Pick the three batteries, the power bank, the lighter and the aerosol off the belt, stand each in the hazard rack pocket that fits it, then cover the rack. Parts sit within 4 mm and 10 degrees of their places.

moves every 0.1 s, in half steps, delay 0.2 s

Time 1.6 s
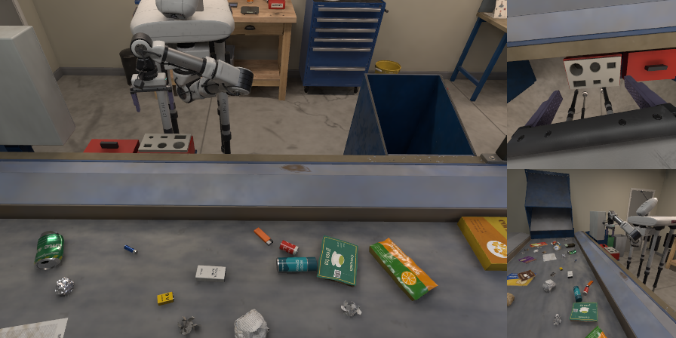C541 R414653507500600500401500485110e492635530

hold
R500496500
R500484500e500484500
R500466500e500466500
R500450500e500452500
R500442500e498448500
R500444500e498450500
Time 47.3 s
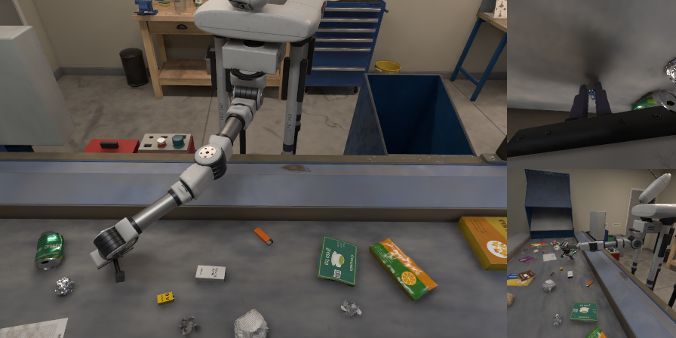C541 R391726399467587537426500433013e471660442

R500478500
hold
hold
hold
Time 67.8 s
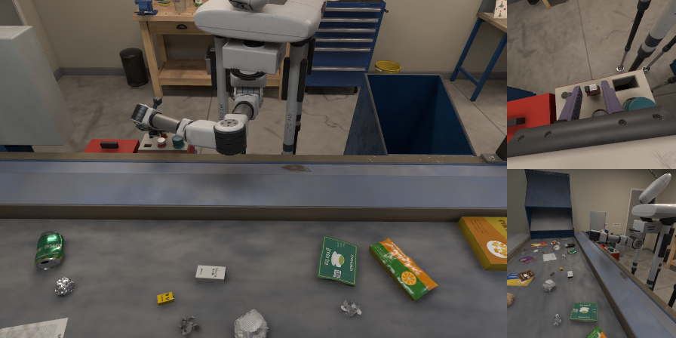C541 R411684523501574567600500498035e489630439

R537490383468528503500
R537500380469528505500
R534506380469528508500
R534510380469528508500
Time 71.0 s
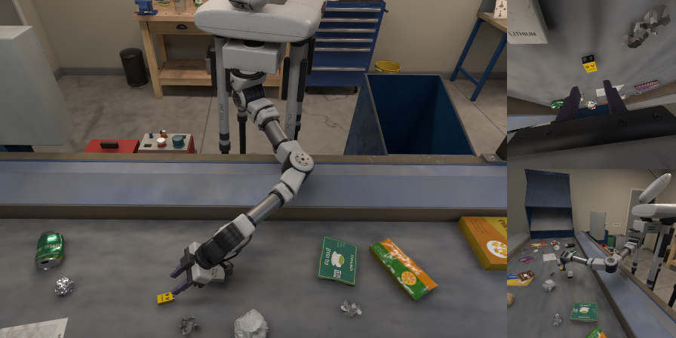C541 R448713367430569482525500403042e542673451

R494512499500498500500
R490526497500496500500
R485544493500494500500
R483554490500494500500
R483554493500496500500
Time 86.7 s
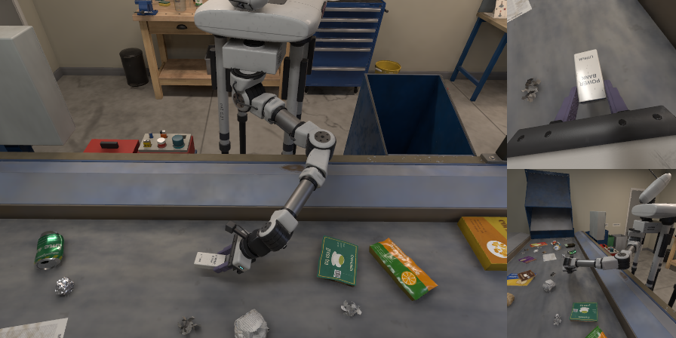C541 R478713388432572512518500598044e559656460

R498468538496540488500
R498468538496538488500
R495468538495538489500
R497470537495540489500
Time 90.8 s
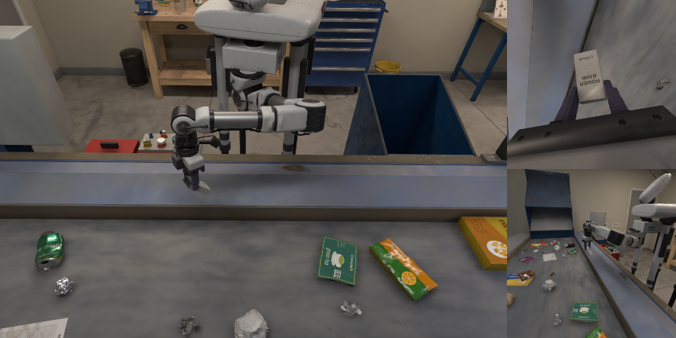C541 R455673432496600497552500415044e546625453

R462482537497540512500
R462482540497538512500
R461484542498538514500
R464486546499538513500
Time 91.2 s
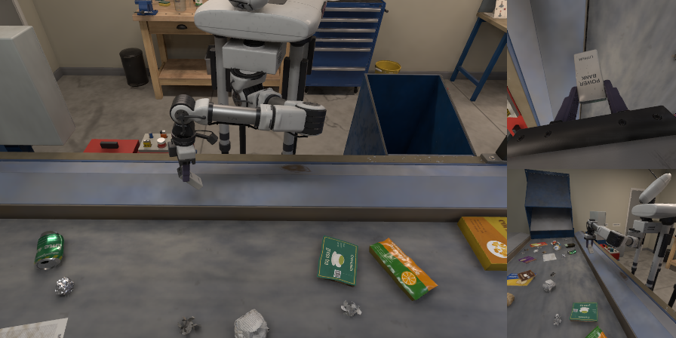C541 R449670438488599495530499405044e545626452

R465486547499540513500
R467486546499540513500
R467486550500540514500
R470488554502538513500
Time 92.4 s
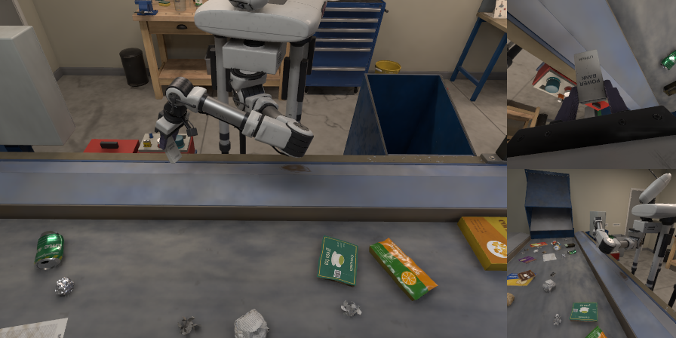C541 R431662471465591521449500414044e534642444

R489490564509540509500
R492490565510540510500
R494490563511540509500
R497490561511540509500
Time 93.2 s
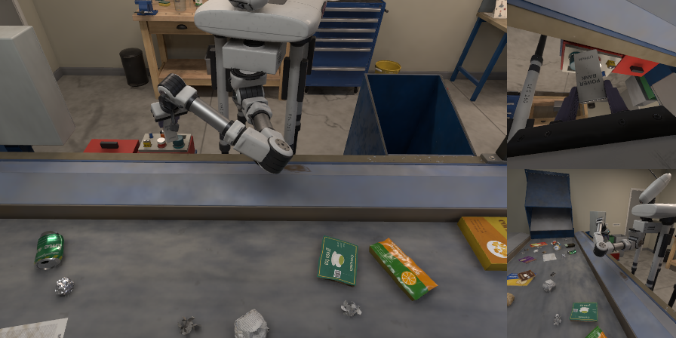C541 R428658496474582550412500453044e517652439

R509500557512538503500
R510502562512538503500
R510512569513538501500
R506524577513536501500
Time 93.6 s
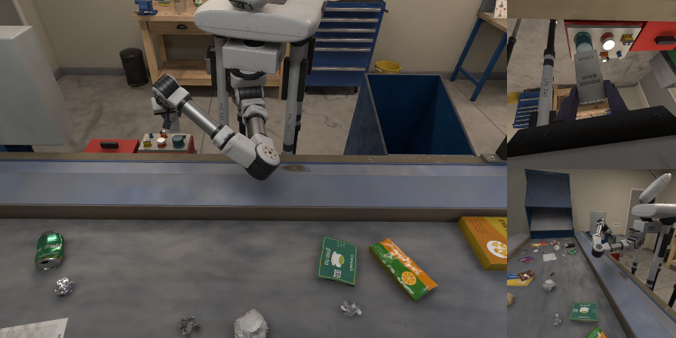C541 R429658506484578561403500476044e510657438

R494548573507524500500
R485566562
R485572540502502499500
R491566521
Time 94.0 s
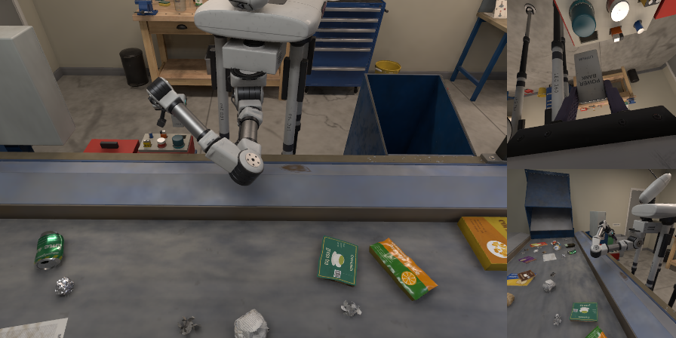C541 R430663521499573569400500499044e498663438

R493552505
R497536500
R499518498
hold
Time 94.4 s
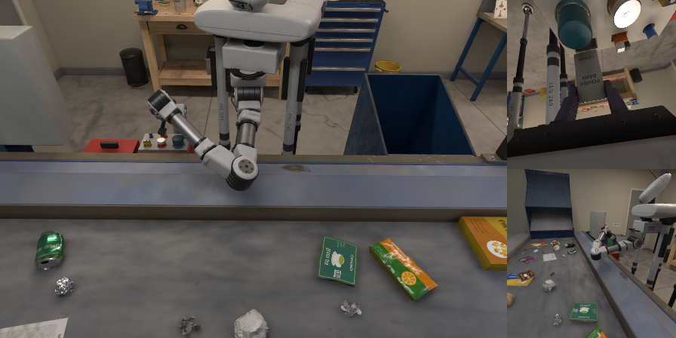C541 R427677526500572570400501500044e496672440

hold
hold
R500504503
R498510504
R498516504
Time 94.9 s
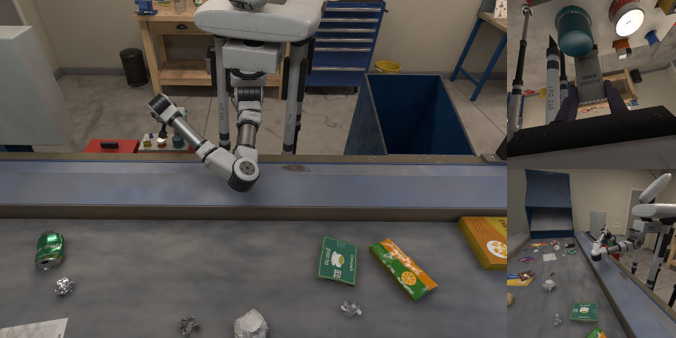C541 R427678526500572569400501500044e497672440

R500520500
R500528500
R500538500
R500548503
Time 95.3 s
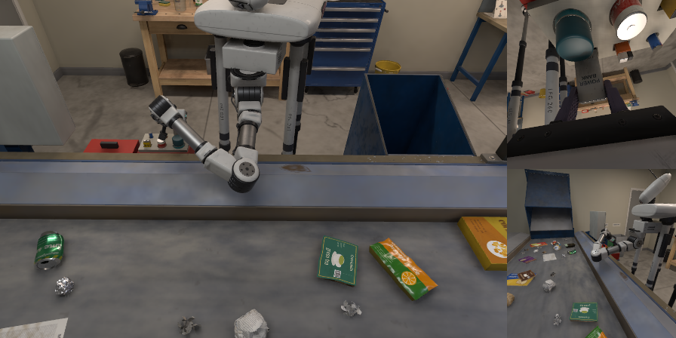C541 R427682527500572569400501500044e498675441

R500550503
R501544502
R501536502
R501524502
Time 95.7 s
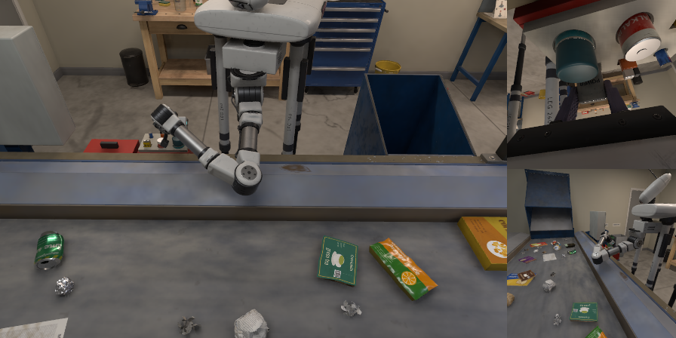C541 R427691527500572569400501500044e500680442

R500512500
hold
hold
R500502500500500500514
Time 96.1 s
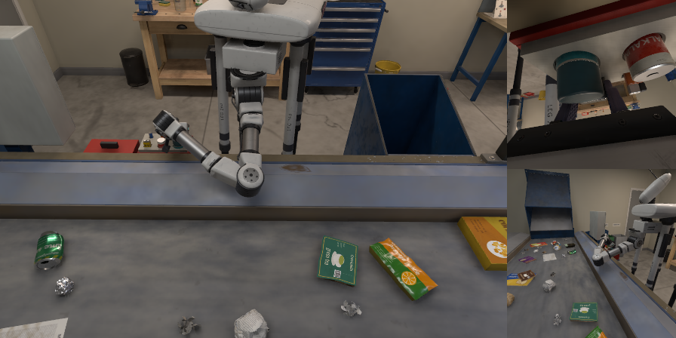C541 R427695527500572569400501500044e501681443

R501502502500500500511
hold
R498500501
R497496500
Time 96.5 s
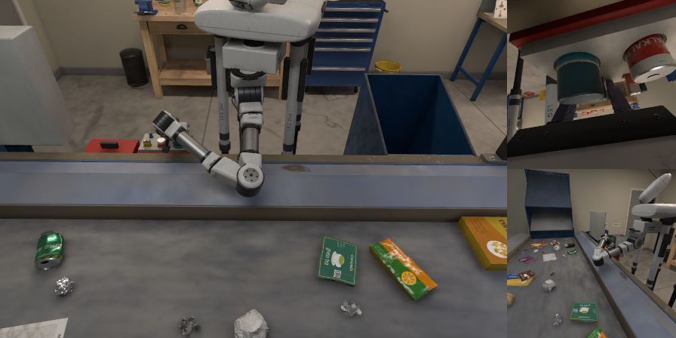C541 R427695527500572569400501500057e501681443

R500482500
R503464498
R501446494496506501500
R497436492493512500500
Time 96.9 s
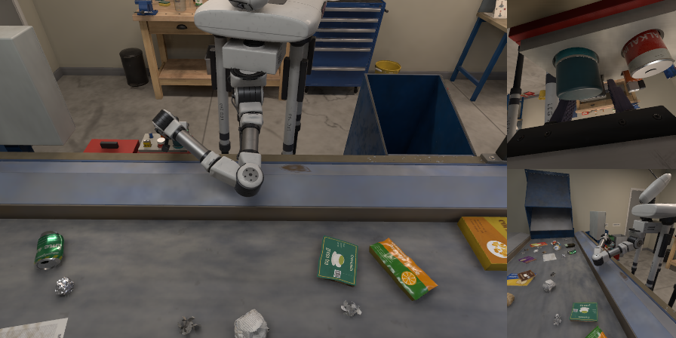C541 R427692527500572569400501500055e500680443

R484438494488524501500
R471446494486532500486
R454458494484536502500
R445466492483538504500
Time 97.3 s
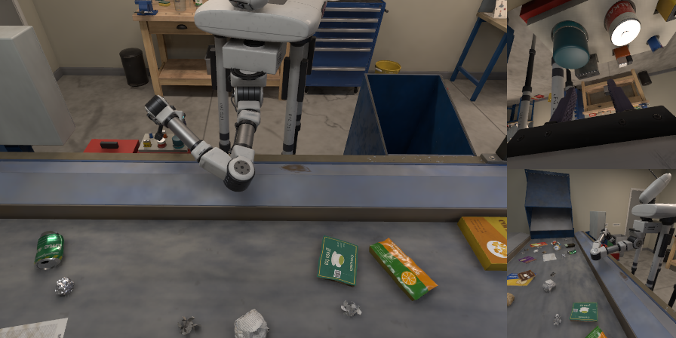C541 R426681526507576564401500511055e493672440

R441478493482538506500
R438484493483538507500
R434490493483536507500e417448528
R433490492484536509500e425432529
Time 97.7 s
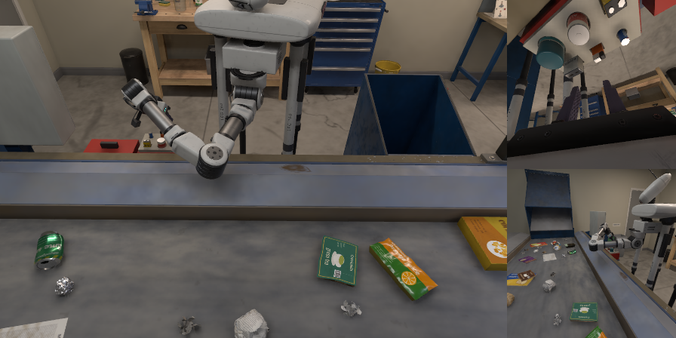C541 R413675524522584549408501539041e468657443

R430494491484538512500e434420532
R429496490484538512500e440420536
R427498491485538513500e446414541
R427502491485536513500e450426543
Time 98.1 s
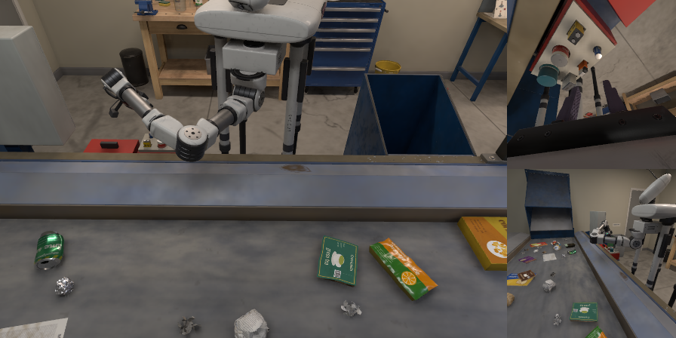C541 R399673522527590534421500562041e453643450

R427506491486536515500e454438545
R427504491489536515500e455454544
R428508492490538517500e457472543
R430510491490538517500
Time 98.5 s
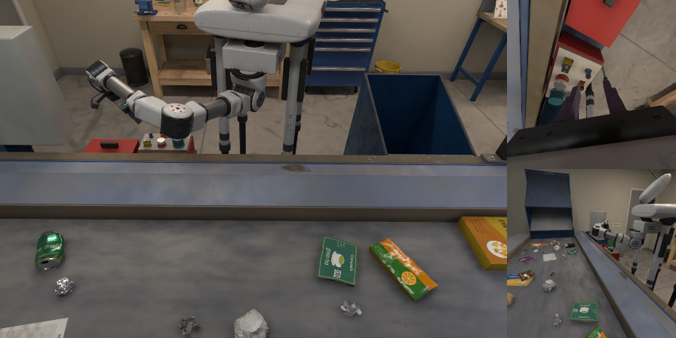C541 R385673520525595518440500580041e444630459

R430514491490538517500
R430520491491536519500
R429528494494536519500
R429534494494536519500
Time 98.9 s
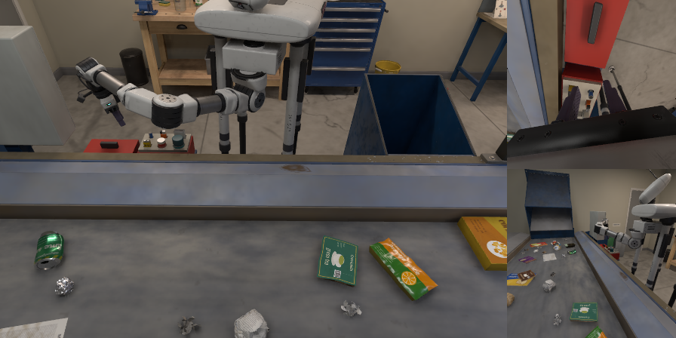C541 R371676519518598507462500593041e436629466

R435540495496536518500
R443542496497534517500
R460542496498528514500
R476538500499522513500
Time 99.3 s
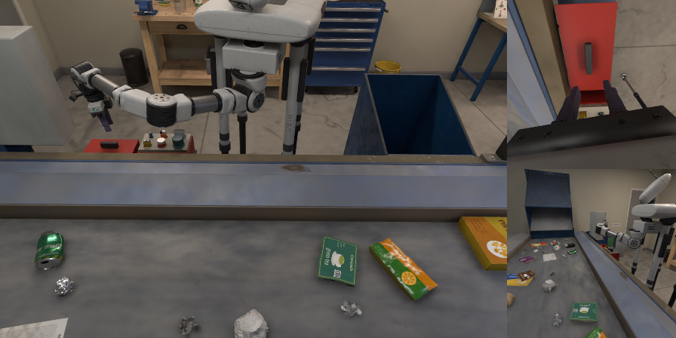C541 R358683518507600501486500599041e431633471

R487528502500516510500
R494520502500512507500
hold
R500504500
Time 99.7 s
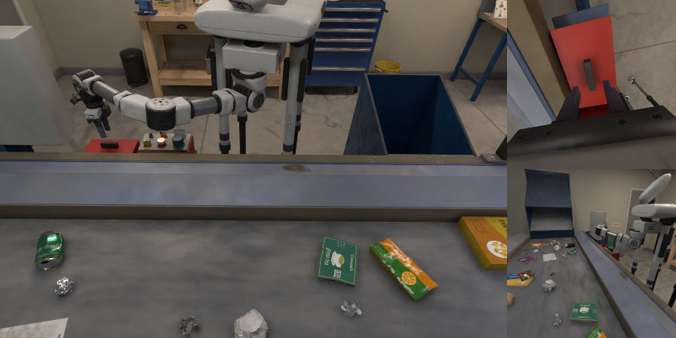C541 R354689518500600500499500600041e430636471

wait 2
R499512498
R499526498
R498542497
R498550497
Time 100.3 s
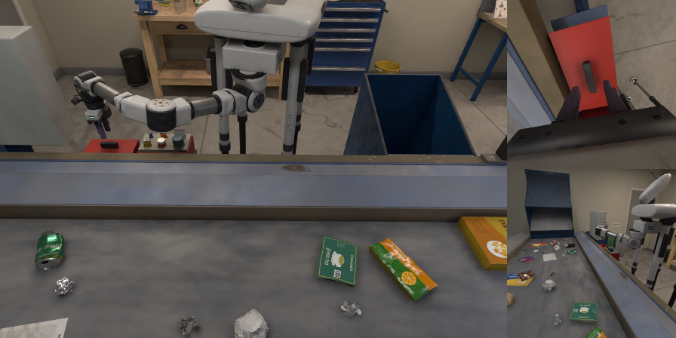C541 R354690518500600500500500600041e431636470

R499550498
R498544501
R500534500
R500522500
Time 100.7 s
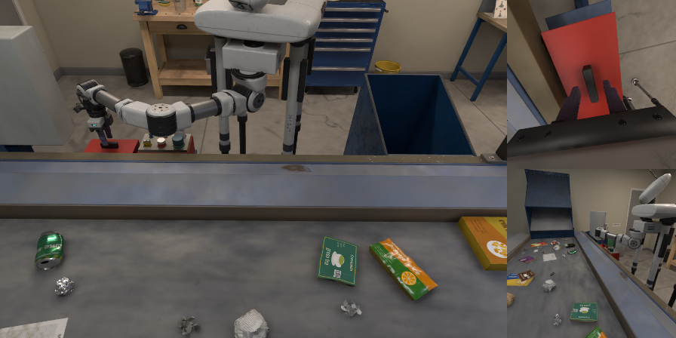C541 R353700517500600500500500600041e430642470

R499512498
R500508500
hold
R500502500
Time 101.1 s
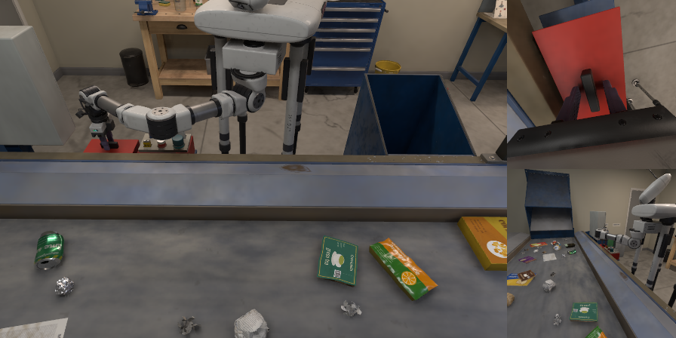C541 R353704517500600500500500600041e430643470

hold
R500500500500500500460
hold
hold
hold
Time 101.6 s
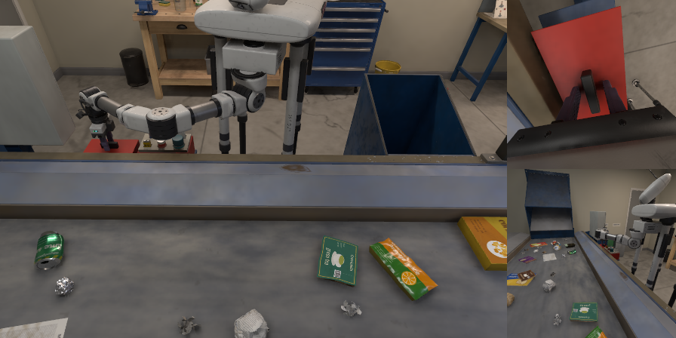C541 R353705517500600500500500600041e430644470

hold
hold
hold
hold
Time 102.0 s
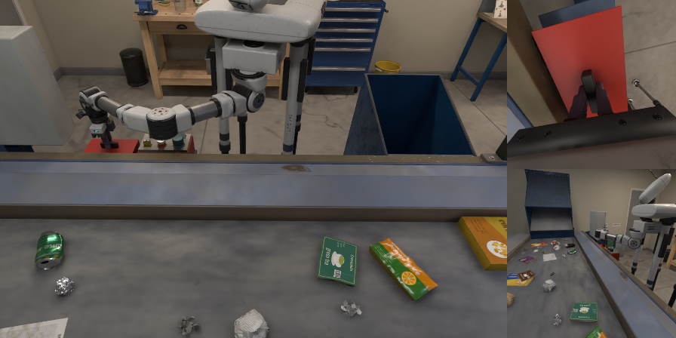C541 R353705517500600500500500600016e430644470

R500492500
R500480500
R500466500
R502460503
R501464504
hold
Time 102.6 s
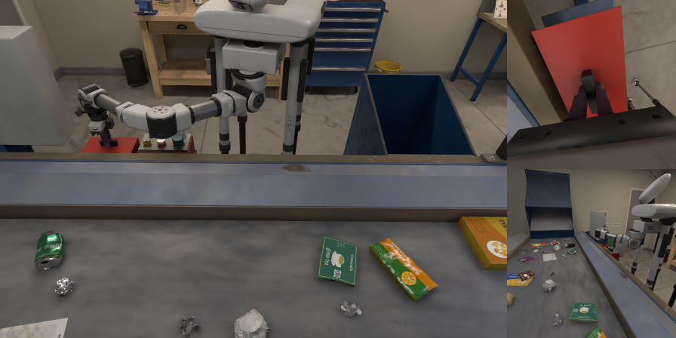C541 R353701517500600500500500600016e430642470

R500492500
hold
hold
R501482502
R501464504
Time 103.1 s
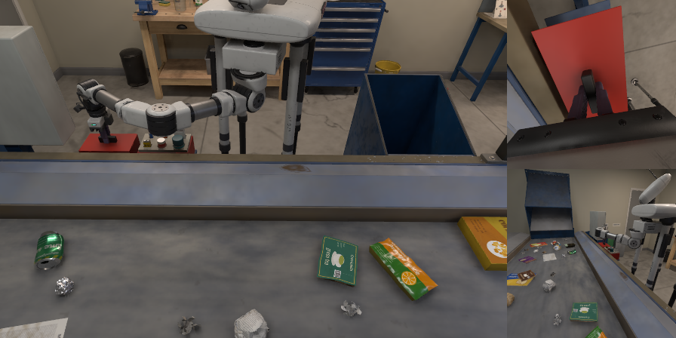C541 R353698518500600500500500600016e430640470

R499438506
R500422507
R511404505
R530396503
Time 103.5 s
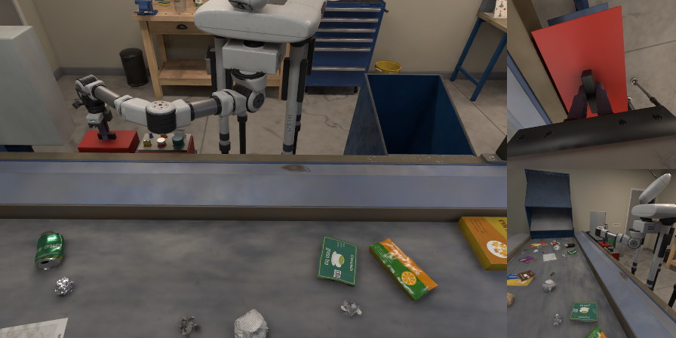C541 R353690518500600500500500600016e430635471

R552400500
R573418499
R594448497
R606474498
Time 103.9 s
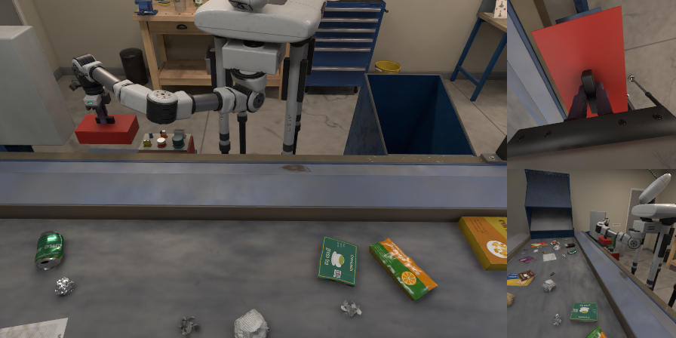C541 R360671519499600500500500600016e436625468

R613490496
R614496497
R613498500
R613498503
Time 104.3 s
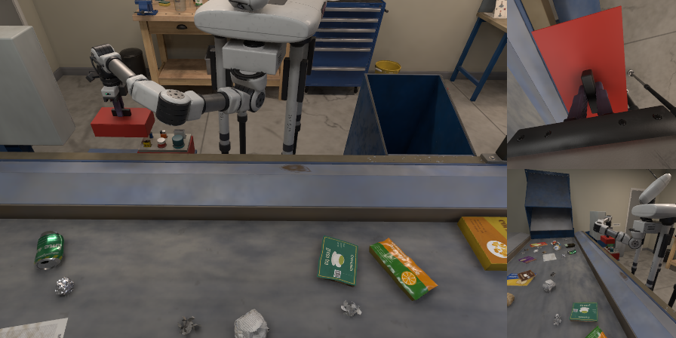C541 R378666519499600500500500600016e446623460

R609500501
R599504498
R575520495
R551534496
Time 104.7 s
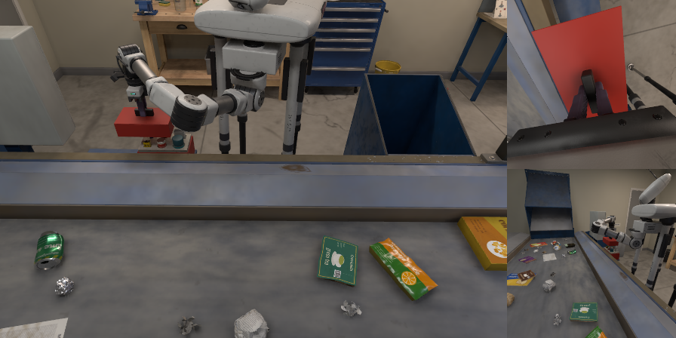C541 R403666519499600500500500600016e462622449

R529542496
R516542498
R506534498
R502526499
